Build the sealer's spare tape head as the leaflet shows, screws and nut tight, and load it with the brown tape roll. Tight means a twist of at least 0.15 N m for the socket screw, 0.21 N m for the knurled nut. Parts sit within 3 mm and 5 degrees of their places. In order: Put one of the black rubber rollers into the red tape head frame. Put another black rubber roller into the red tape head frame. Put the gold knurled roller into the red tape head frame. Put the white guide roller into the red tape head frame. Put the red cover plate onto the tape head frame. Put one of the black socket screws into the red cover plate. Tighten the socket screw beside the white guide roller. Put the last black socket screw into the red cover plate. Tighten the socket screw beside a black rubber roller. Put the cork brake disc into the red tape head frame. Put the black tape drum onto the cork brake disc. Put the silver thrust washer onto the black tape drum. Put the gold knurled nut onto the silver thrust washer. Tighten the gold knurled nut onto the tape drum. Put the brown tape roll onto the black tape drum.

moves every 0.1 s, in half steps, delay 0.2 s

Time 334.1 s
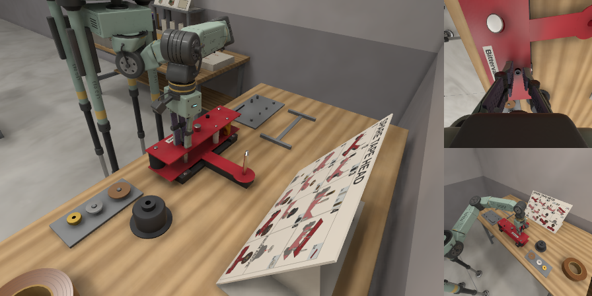C538 R477604392499600499580500440018e498554480

R499500502502440501500
R500500500500440500500
R500500500500438500500
R500500500499438502500
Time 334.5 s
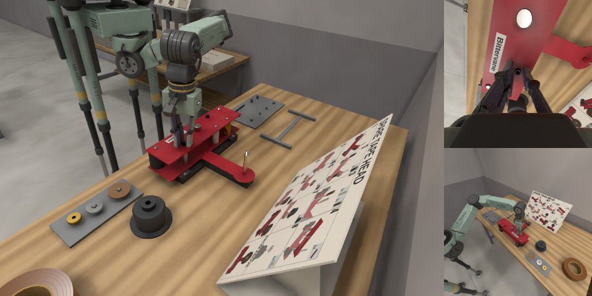C538 R477604392499600499598501482018e496549481

R501498498499452502500
R500500500500478500500
R500500500
hold
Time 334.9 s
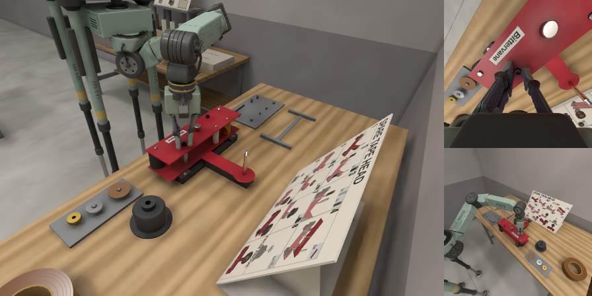C538 R477604392499600499598501521018e494546482

hold
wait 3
R500500500500500500482
hold
hold
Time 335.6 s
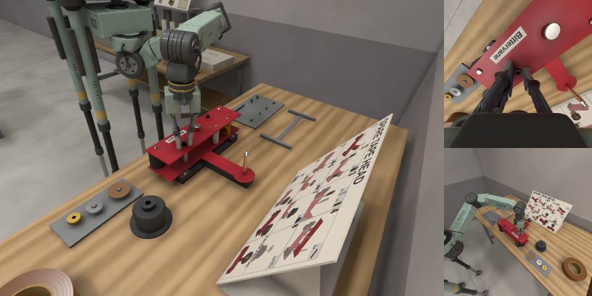C538 R477604392499600499598501521018e494546482

hold
hold
hold
hold
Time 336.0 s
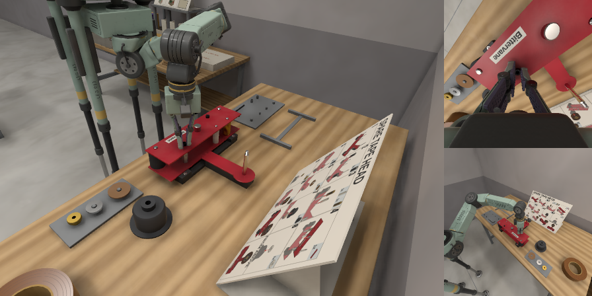C538 R477604392499600499598501521009e494546482

hold
hold
hold
hold
hold
hold
R500500500
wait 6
R500500500500518500500
R500500500500550500500
R500500500500572500500
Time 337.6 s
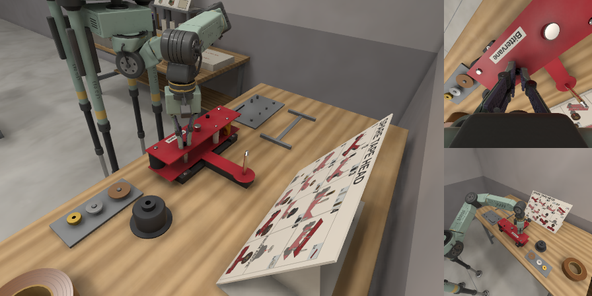C538 R478604392499600499598501521009e494546482

R500500500500566500500
R500500500500548500500
R500500500500532500500
R500500500500528500500
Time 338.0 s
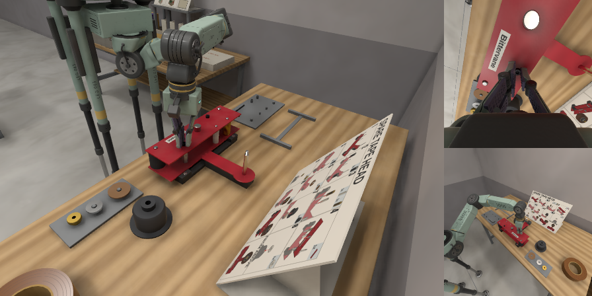C538 R478604392499600499598501478009e496551481

R500500500500528500500
R500500500500528500500
R500500500500526500500
R500500500500528500500
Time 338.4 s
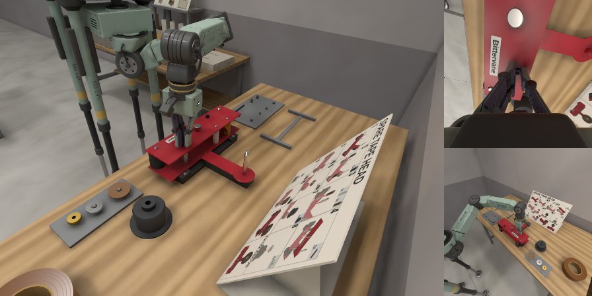C538 R478604392499600499590500457009e497553480

R500500500500528500500
R500500500500490500500
hold
hold
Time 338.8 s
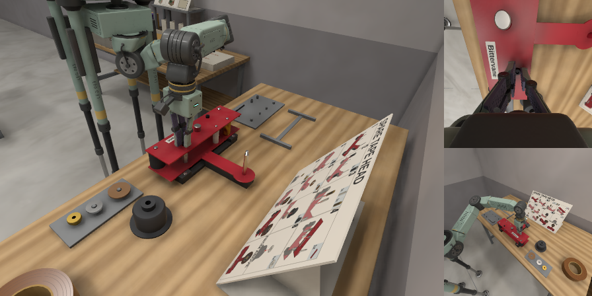C538 R477604392499600500581500441009e498554480

hold
hold
R500500500500500500514
R500500500500500500509
hold
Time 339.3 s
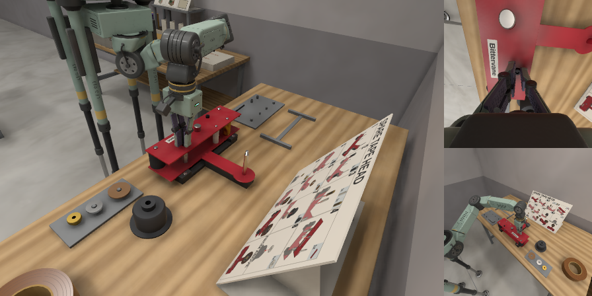C538 R478604392499600499586500448009e497554480

hold
hold
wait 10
R500500500500498500500
hold
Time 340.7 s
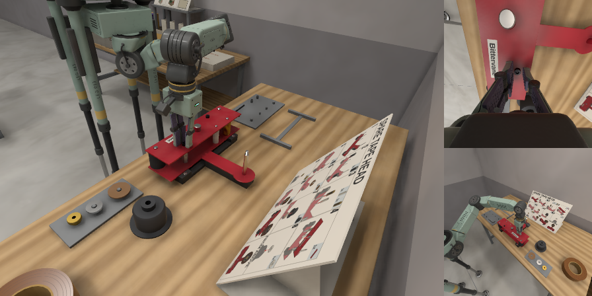C538 R478604392499600499585500448018e497554480

R497500501500498500500
hold
hold
hold
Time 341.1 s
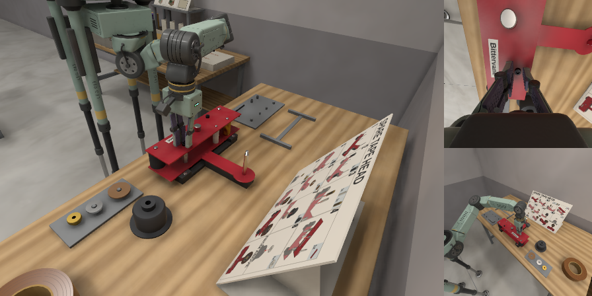C538 R477604392499600499586500449018e497554480

hold
hold
hold
hold
R500500500500500500482
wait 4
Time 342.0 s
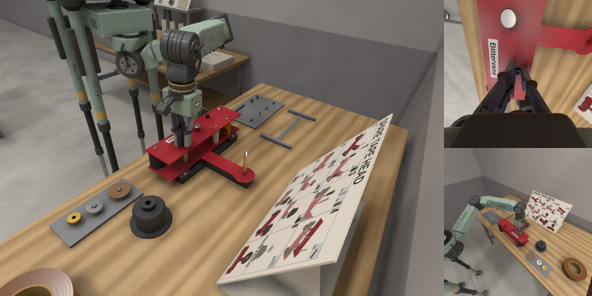C538 R477604392499600499586500449010e497553480

hold
hold
R500500500
hold
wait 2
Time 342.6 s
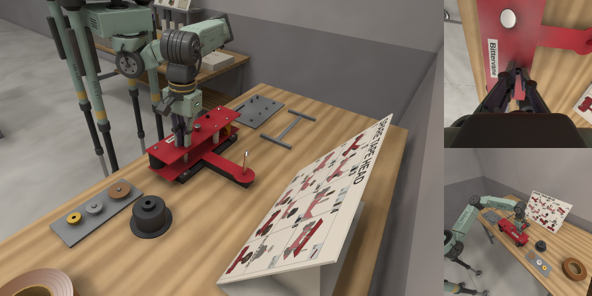C538 R477604392499600499586500450009e497553480

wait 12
R500500500500504500500
R498500499500514500500
R498500499500520500500
R498500499500522500500
R500500500500524500500
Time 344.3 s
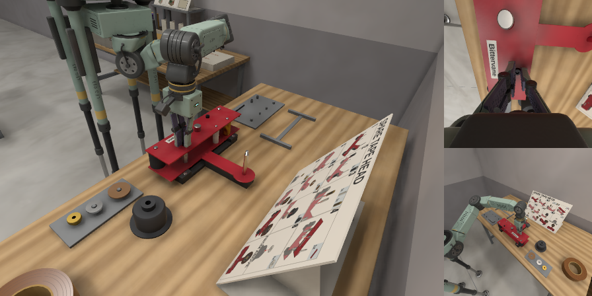C538 R477604392499600500583500444009e497554480

R500500500500524500500
R500500500500520500500
R500500500500514500500
R500500500499510502500
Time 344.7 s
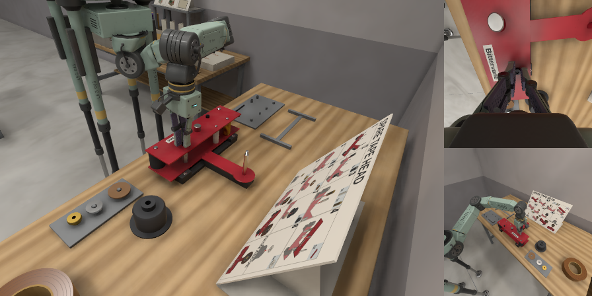C538 R477604392500600500573500432010e498555479

R500500500499508502500
R500500500500508500500
R500500500500508500500
R502500501500508500500
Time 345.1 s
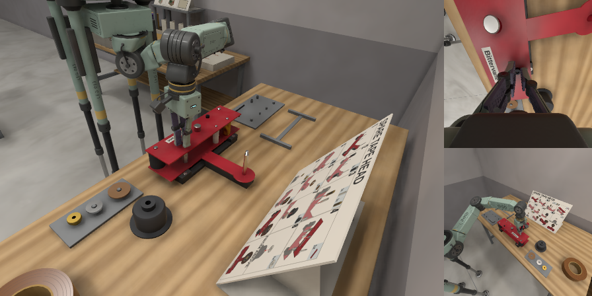C538 R477604392499600500568500427010e498556479

R502500501500508500500
R502500501500508500500
R500500500500498500500
hold
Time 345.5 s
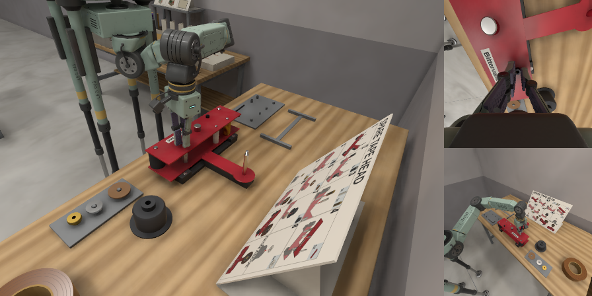C538 R477604392499600500564500423010e498557479

hold
hold
hold
R500500500500500500515
R500500500500500500508
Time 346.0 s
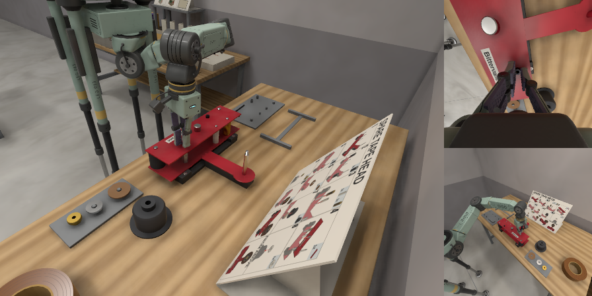C538 R477604392499600499566500425010e498556479

hold
hold
hold
hold
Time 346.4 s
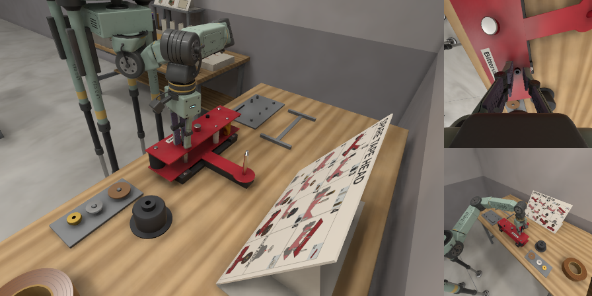C538 R477604392499600500566500425018e498556479

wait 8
R500488500500500500540
R496476499500500500540
R486470491500500500540
R474470483500502500540
R460480469500506500539
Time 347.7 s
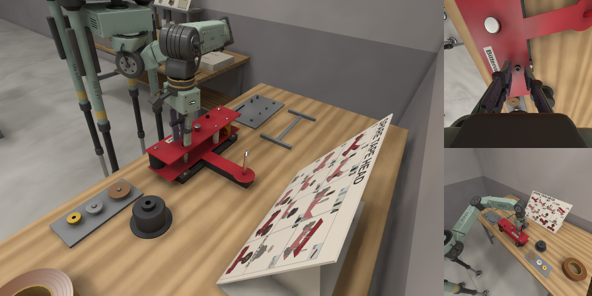C538 R476600391499600499566500425033e497555478

R446492460500508500500
R434500452501510498500
R427502447501512498500
R427502447500512500500
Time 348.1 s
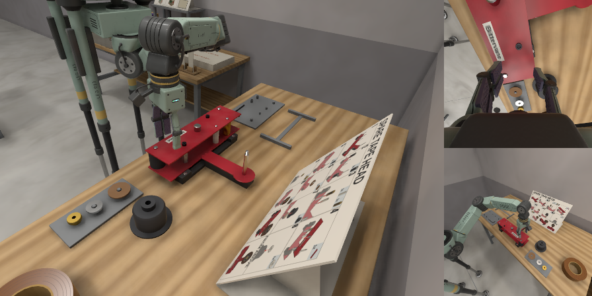C538 R465597383499600500561500421069e493553467

R425502447500514500500
R425506449498514499500
R427516449498512499500
R438536458500510500500
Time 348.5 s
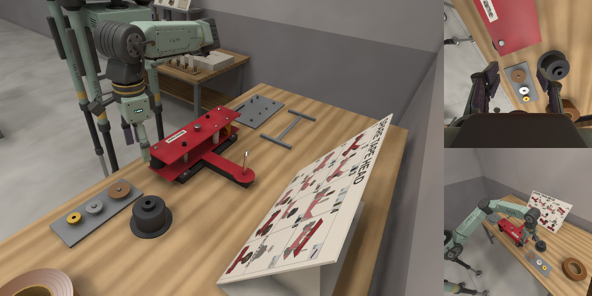C538 R449598371500600501553501415072e484553452

R457554472500508500500
R477558486498506499500
R491558495
R497548497
